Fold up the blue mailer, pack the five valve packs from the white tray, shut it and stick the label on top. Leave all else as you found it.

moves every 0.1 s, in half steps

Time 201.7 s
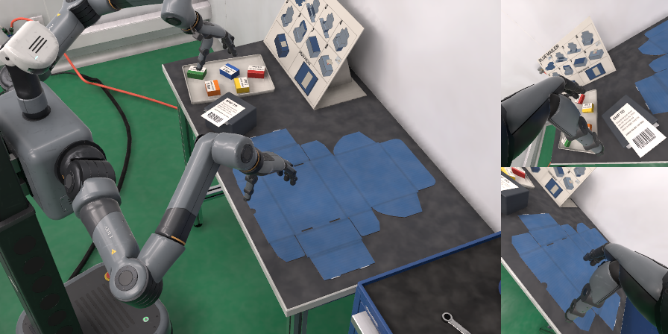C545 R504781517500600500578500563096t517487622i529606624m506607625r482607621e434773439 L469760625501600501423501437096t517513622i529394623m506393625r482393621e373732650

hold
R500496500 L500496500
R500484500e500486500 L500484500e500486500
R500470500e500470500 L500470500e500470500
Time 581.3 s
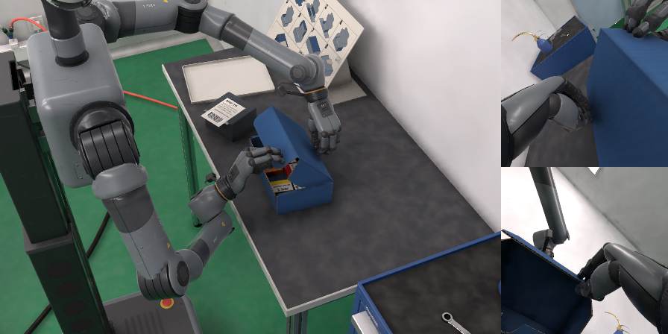C545 R510775537594509533508400502011t516529625i524555626m506557623r487555622e450766438 L542790560497600496450501587006t517464624i524442624m506442625r487460567e455714611

R508520502494500521500t501500499i501506499m500503499r500505500
R508520502493500523500t501504499i501507497m500501500r499506499
R506520501492498525500t501500498i501513496m500507500r499512498
R504520502491498527500t501503498i501509496m500503501r499508499
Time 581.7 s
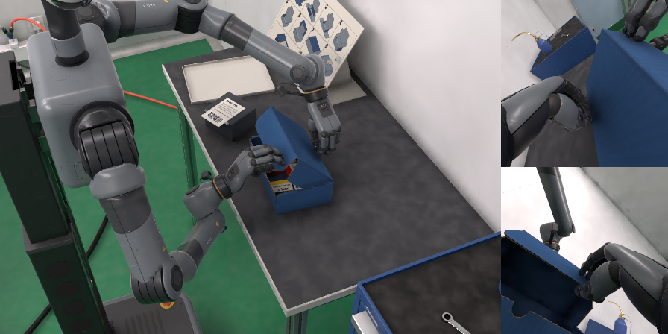C545 R510779537592524532523403507022t517527624i525565623m506566624r486564621e447766436 L542791560497600496450502587006t517464624i524442624m506442625r487460567e455714611

R502518501490500529500t501498499i501509500m500507501r499508500
R500516500491500527500t500495499i500504502m500507501r500504500
R500514500492498525500t500488499i501507502m500512500r499508500
R500512500492498525500t500493500i500502501m500508500r500504500
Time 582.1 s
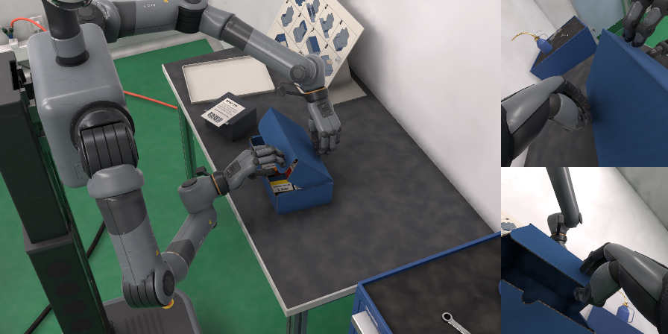C545 R509781537586540530538408513035t517522623i526572624m506575624r485571621e443766433 L542791560496600496451502587006t517464624i525442624m506442625r487460567e455714611

R500512500493500523500t500491501i501506501m500511500r499508500
R500512500494500521500i500504500
R500510500493498519500t500491501i501510500m500512500r499510500 Li500496502
R500508500495498515500t500492500i501511499m500513499r499509500
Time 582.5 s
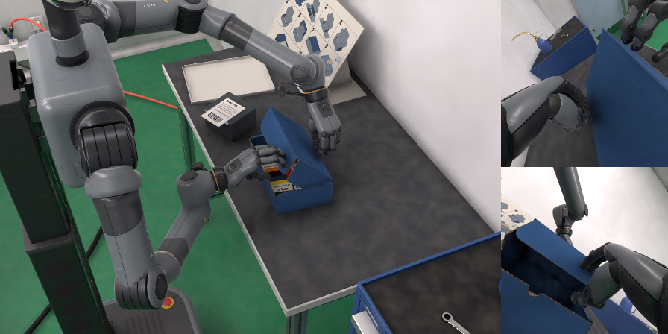C545 R508783536579555528552416518057t517511624i527582625m506587623r484581621e439766432 L542790560497600496451502587006t517464624i524442625m506442625r487460567e455714611

Rt500495500m500511500
R504504502498500504500
Ri500499500m500502501
Rm500499502
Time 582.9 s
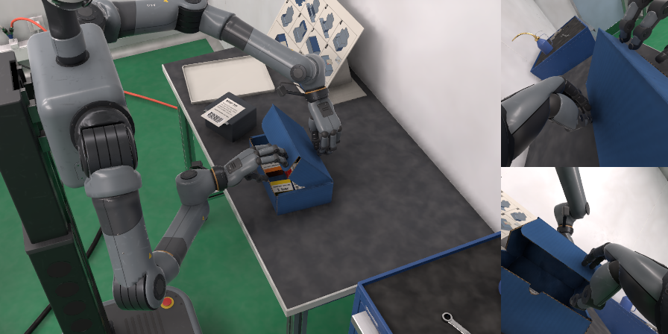C545 R508784536578556527553417518067t517508624i527588624m506595623r484586621e438766431 L542790560497600496450502587006t517464624i524442625m506442625r487460567e455714611

R502506501m500498502
R500510500m500496502
R498516499m500495501 L496510498
R495522497m500493501 L495510497
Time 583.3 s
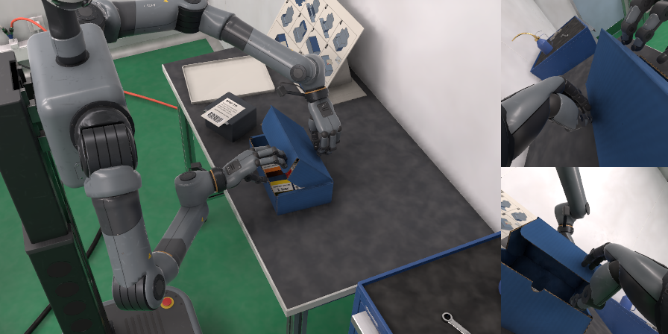C545 R507785536578556527553417518066t517508624i527587624m506593625r484586621e438766431 L542790560497600496451502587006t517464624i524442625m506442625r487460567e455714611

R493526496m500493501 L493510496
R492526498m500493500 Li500495501
R492526498m500495500 L495510497
R492526498 L493510496
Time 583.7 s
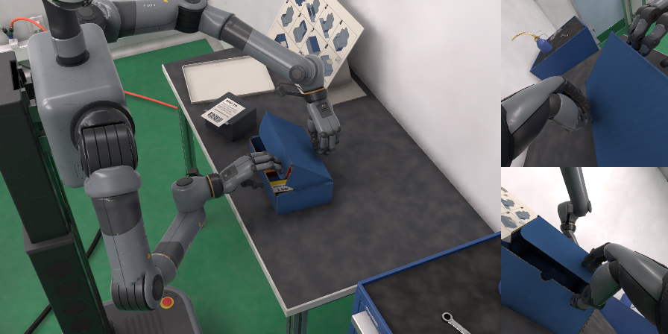C545 R505790535578556527553417518062t517508624i527587624m506586624r484586621e437766431 L541791560497600496450502587006t517464624i524442625m506442625r487460567e454714611

R493526496 L493512496i500496501
R493528496 L493512496
R493528496 L493512496
R495526497i500499501 Li500495501
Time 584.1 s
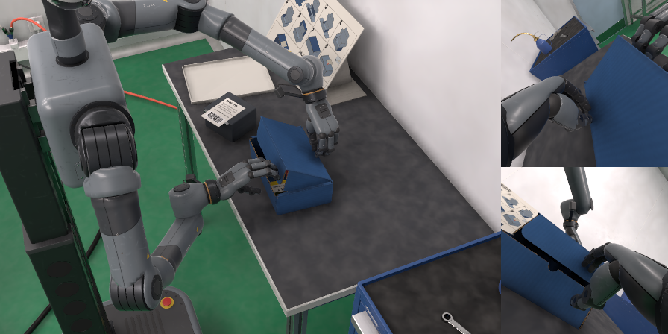C545 R503795534578557528554418518062t517508624i527587624m506585625r484586621e437766431 L540791560497600496450502587006t517464624i524442625m506442625r487460567e454714612

R495526497m500501500 L496512498
R496526498 L495512497
R496526498 L495514497
R498522499 L495514497
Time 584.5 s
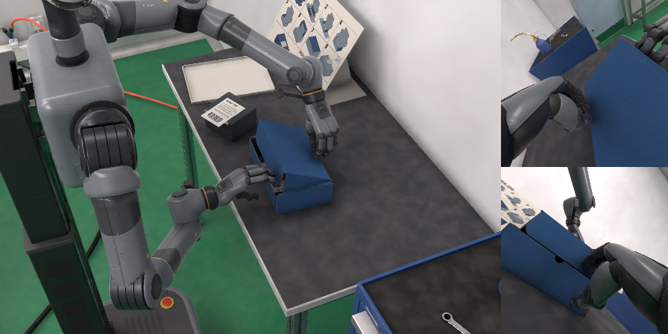C545 R501799534578557528554418518062t517508624i527586625m506586625r484586621e436766432 L540792560497600496451502587006t517464624i524442624m506442625r487460567e454714612

R500518500
hold
L496512498
Lt500500499
Ri500500499 Li500496501
R500502500
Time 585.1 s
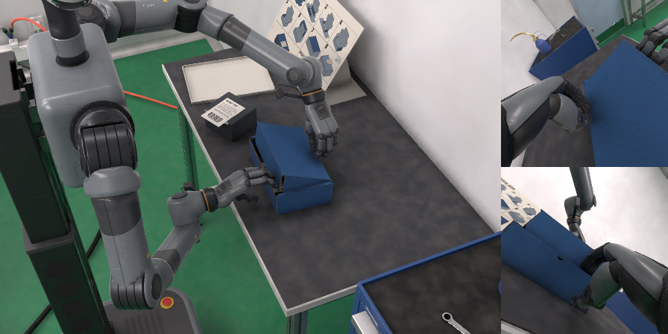C545 R501801534578557528554418518062t517508624i527585625m506586625r484586621e436767432 L540792559497600496451502587006t517464623i524442624m506442625r487460567e454714612

R488490496
R479476492498500504500t500502500i500497500m500497500r500497500 Lt500500501
R485460495495494511500t500505500i500496500m500496500r500495500
R496450500492488521500i499494500m500495500 Lt500501500i500496501
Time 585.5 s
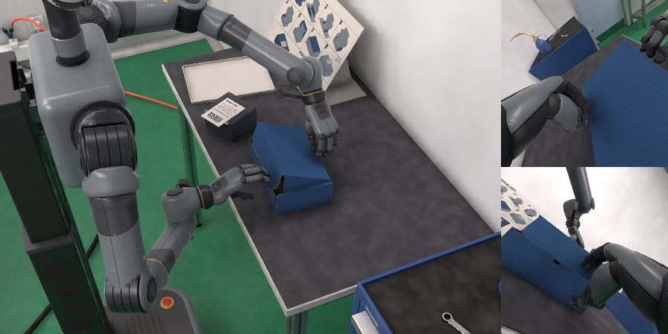C545 R498796533575560528557420521057t517509624i527583624m506583625r484583621e434765429 L540792559497600496451502587005t517464623i524442624m506442625r487460567e454714612

R504446505489486526500t500504500i499495500m500495500r500495500 Lt500497499i500501500m500502499r500500499
R509448509488486528500t500506500i499495500m500495500r500495500 Lt501495498i500503499m500503498r500500497
R512450511486486527500t500509500i500495500m500495500r500495500
R514456512486484527500t500506500i499493500m500493500r501493500 Lt500502501i500498501m500499501r500500501
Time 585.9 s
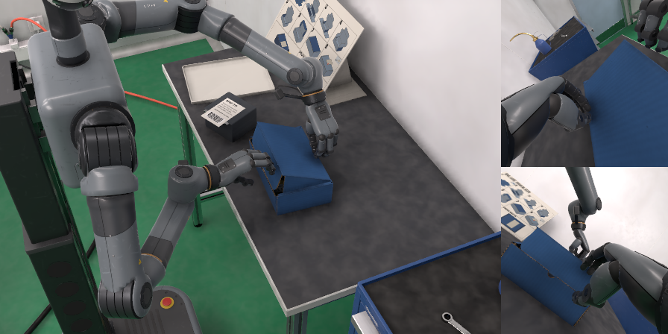C545 R499785534558576529569436534044t517516624i526577624m506577624r485577621e433763425 L540792559497600496451502587000t517460622i524444623m506445623r487460564e454714612

R517460515485484526500t500509500i500496500m500495500r500495500
R518462518484484523500t500505500i499494500m500493500r501494500
R522466523484482523500t500509500r500495500 Lt500502501i500497502
R528472525483482525500t500506500i499494500m500493500r501493500 Lt500502501m500499500
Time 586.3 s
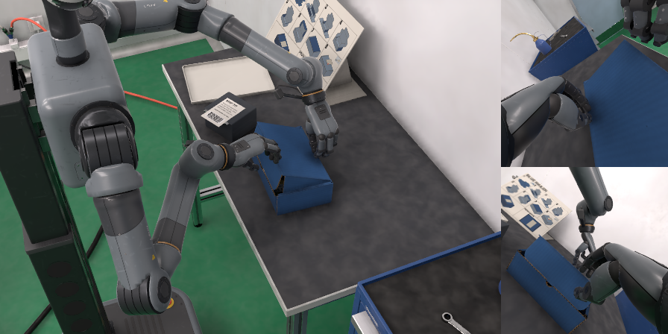C545 R502778538539588525573453550029t517524624i526570624m506569625r485570621e444762427 L540792559497600496451502587003t517463623i524444624m506443625r487460566e454714612

R531480527483482525500i499491500r500495500e594484527 Li500497502
R533488528483482525500t500504500i499494500m500495500r500495500 Lt500502500i500496501
R542498532482480522500t500504500i500496500m500495500r500495500
R547504535483480520500t500505500i500496500m500495500r500495500 Li500495501
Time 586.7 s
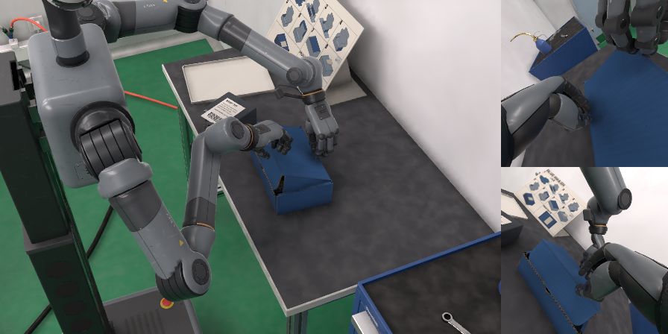C545 R509775544520597517571474565016t517530624i525562624m506563625r486564621e464758434 L540792559497600496451502587005t517464624i524444625m506442625r487460567e454714612

R542506532485484517500t500505500i500496500m500495500r500495500
R532506525490488511500t500501500i500499500m500499500r500496500
R518506514495494506500t500507498i500497499m500498499 Li500495501
R507502504499498502500t500502500i500498500m500499500
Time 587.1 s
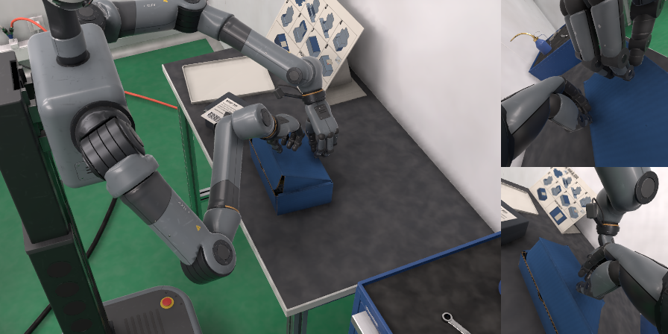C545 R516777549509599510567486573008t517535624i525559624m506559624r486558621e474754441 L540792559496600496451502587006t517465623i524443624m506442625r487460567e454714612

Rt500505499i500498500m500498500 Li500495501
Rt501508497i500496498m500497499
Rt500499500i500500501m500499500
Ri500501501 Li500495502
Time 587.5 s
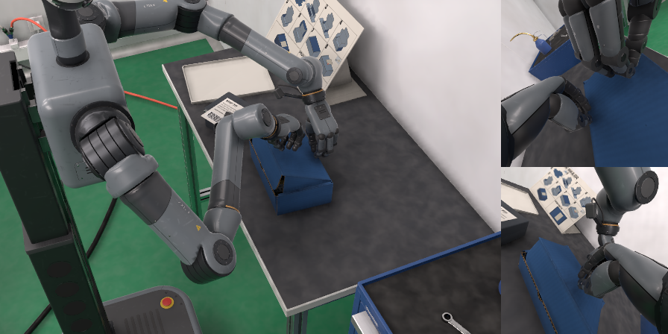C545 R516777549510599510567486573000t518541622i524556623m506556624r486558621e474754441 L540792559496600496451502587006t517464623i524443624m506442625r487460567e454714612

R502504501m500501501
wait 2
R503502499 Lt500499500
Li501494501
hold
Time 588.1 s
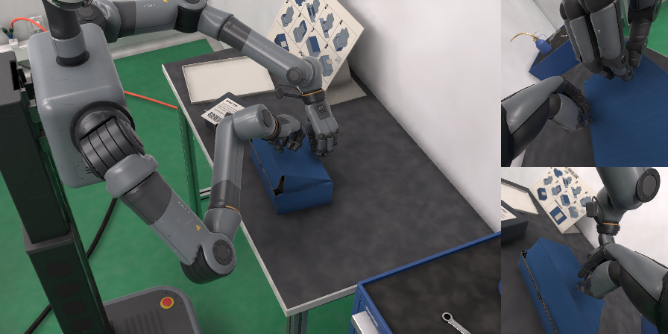C545 R516777549510599510567486573004t517536623i524558625m506557625r486558621e474755441 L540792559496600496451502587005t517464623i524443624m506442625r487460567e454714612

R500502500
R497506501499500502500
R495510502
R495510502497500501500 Lt500501500i500495502
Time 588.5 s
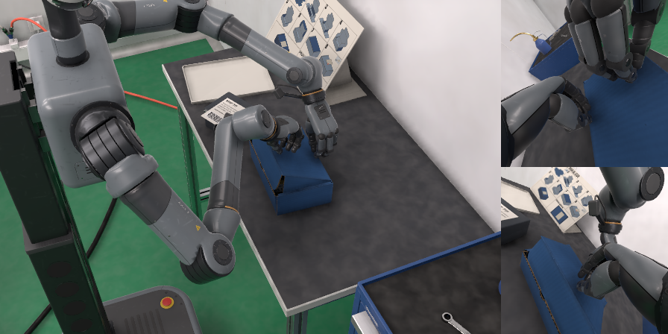C545 R515779550509599510567487573004t517537623i524558625m506557625r486558621e474755441 L540792559496600496451502587005t517464623i525442624m506442625r487460567e454714612

R496510503496500503500
R496512503
R495512502499500502500t500499501
R495512502499500502500t500498501
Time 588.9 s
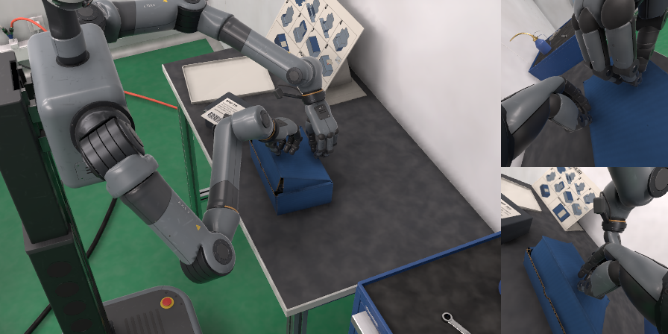C545 R514780550508599508567489573004t516537623i524558625m506557625r486558621e473755442 L540792559496600496451502587006t517464623i524442625m506442625r487460567e454714612

R497512501498500504500
R497512501
R496512500497500501500
R496514500496500503500t501498501
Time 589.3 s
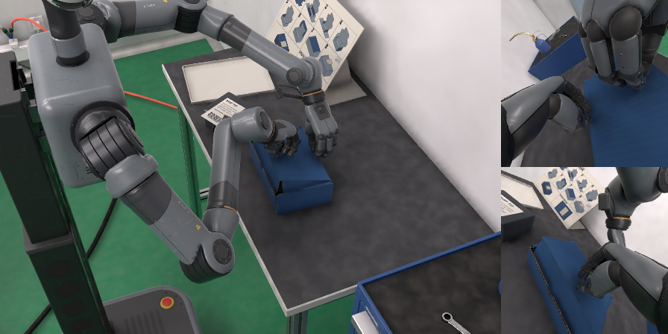C545 R513783550506600506567491574004t516537623i524558625m506557625r486558621e473756442 L540792559496600496451502587006t517464623i524442625m506442625r487460567e454714612

R496512498t501497501
R496512498499500502500
R496512498497500501500 Lt500500501
R498512499496500503500
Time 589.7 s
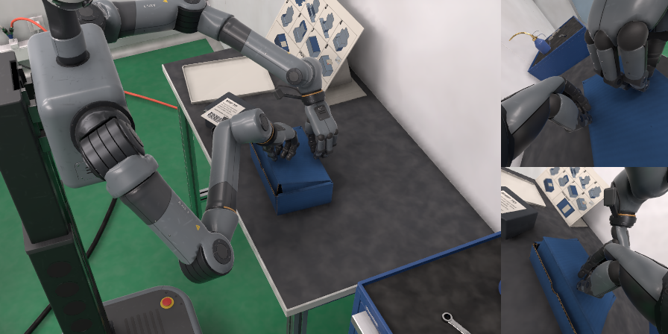C545 R512785550505600505567493574005t517536624i524558625m506557625r486558621e473756442 L540792559496600496451501587006t517464624i525441625m506442625r487460567e454714612

R498510499
R499512497499500502500t500497500
R499512497499500502500 Li500498501
R498512499496500503500
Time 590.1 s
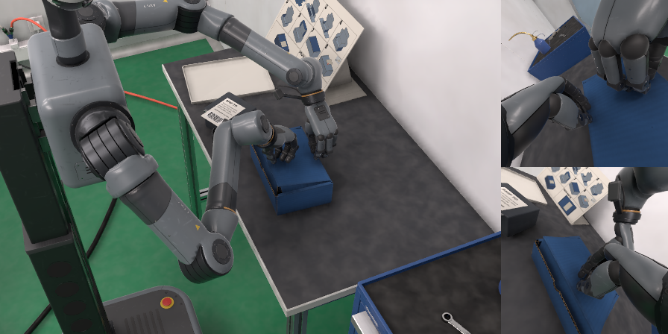C545 R512787549503600503567496574005t517536623i524558625m506557625r486558621e472757443 L540792559496600496451501587006t517464624i525440626m506442625r487460567e454714612

R498512499 Lt500501500
R498512499499500502500 Li500499500
R498512499498500504500 Lt500501499
R498512499496500503500
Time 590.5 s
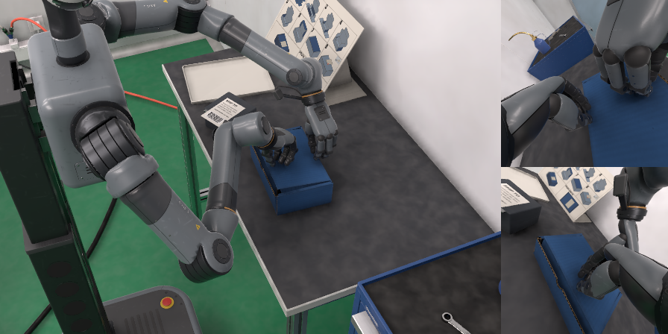C545 R511790549501600501567498574005t517536623i524558625m506557625r486558621e472757443 L540793559496600496451501587007t517464624i525440626m506442625r487460567e454714612

R500512500496500503500 Li500500499
R500512500
R498512499 Lt500499500i500501499
R498514499
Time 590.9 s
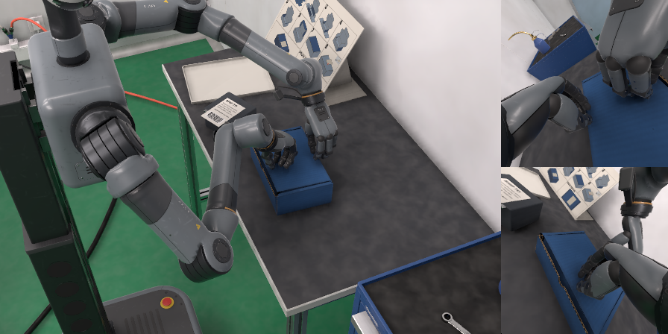C545 R511792549500600500567500574006t517535623i524558625m506557625r486558621e472757444 L539793559496600496451501587007t517464623i525441624m506442625r487460567e454714612

R498514499 Li500502500
R498512499t499499501
R500510500
R499510502t500502500
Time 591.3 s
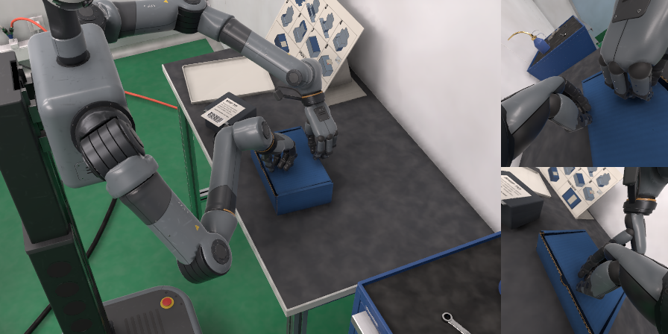C545 R511794549500600500567500574007t516534624i524558625m506557625r486558621e471758443 L539793559496600496451501587005t517464623i524442625m506442625r487460567e454714612

R500512500
R500516500
Rt501503499
R502502501
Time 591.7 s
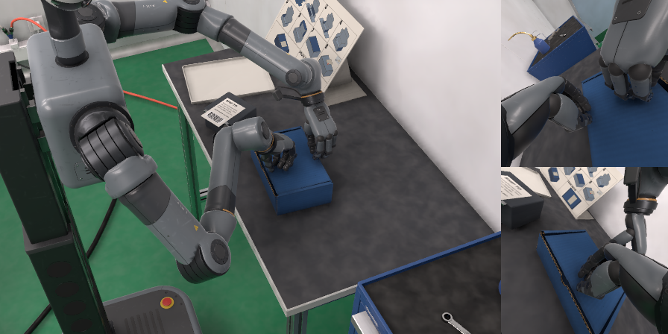C545 R511794549500600500567500574007t516534624i524558625m506557625r486558621e471758444 L539793559496600496451501587005t517464623i524442625m506442625r487460567e454714612

Rm500501500
hold
Rt500499500i500501500
Rt500499500
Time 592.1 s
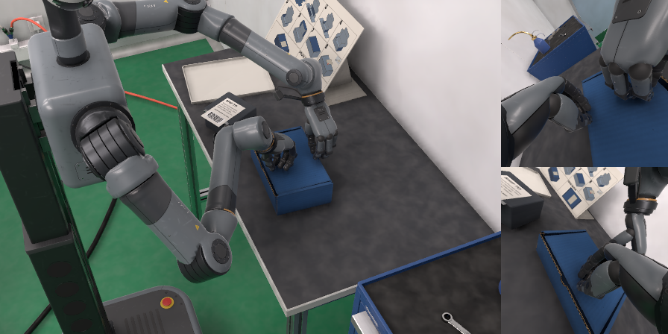C545 R511794549500600500567500574004t517536623i524557624m506558624r486558621e471758444 L539793559496600496451501587005t517464623i524442625m506442625r487460567e454714612

hold
R500496500i500501500 L501494503
R501484498 L500476509
R502470496 L496458521498498499500t500501500
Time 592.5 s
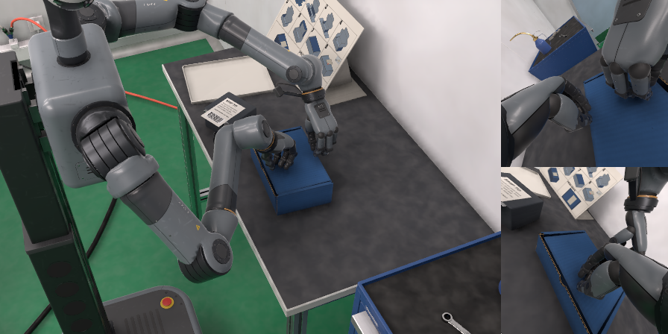C545 R511792549500600500567500574006t517536623i524558624m506558625r486558621e472757443 L539790561496600496451501587005t517464623i524442625m506442625r487460567e453713613

R502464496 L486450536496488494500
R499470497 L474450547492478489500i500499500m500499500
R498484499 L459454558489474486500t500501500e427458577
R500494500 L449462561489472486500t500501500i500498500m500499500e415456574
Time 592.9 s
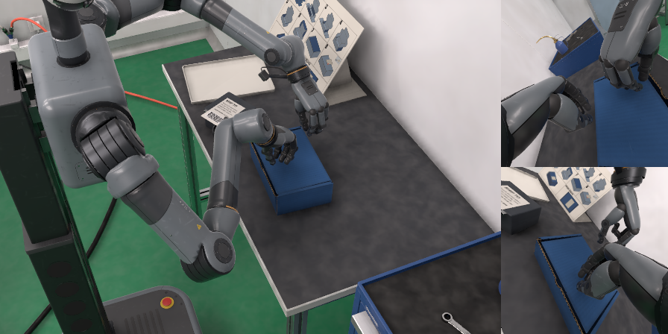C545 R511787548500600500567500574006t517536623i525558624m506558625r486558621e473756443 L533779571506599491438511577007t517465623i525442625m506441625r487460567e442706626

L443468563488470485500i500499500e408458566
L440474561488470485500t500501500i500499500m500499500
L437480558488470485500
L441484546489472486500t500502500i500499500m500498500e403500536
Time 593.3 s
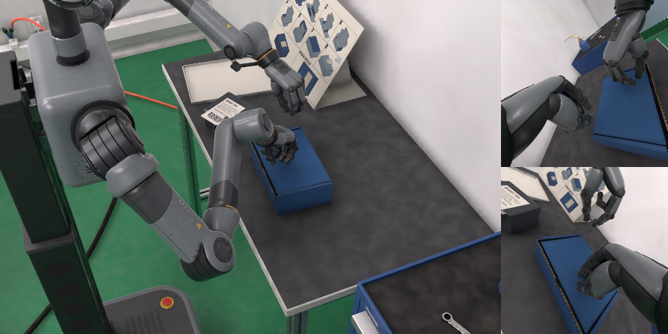C545 R511787548500600500567500574006t517536623i525558624m506558625r486558621e473756443 L521773584521597485424525560009t517466623i525440625m506440625r487460567e421697639

Re502502501 L448490532489476486500i500499500e403538527
Re502500501 L455494522491476487500t500502500i500498500m500498500e405562519
R504498502500496500500 L460496518494476486500e408570509
R510498503500492500500 L459496515495476484500e411574499
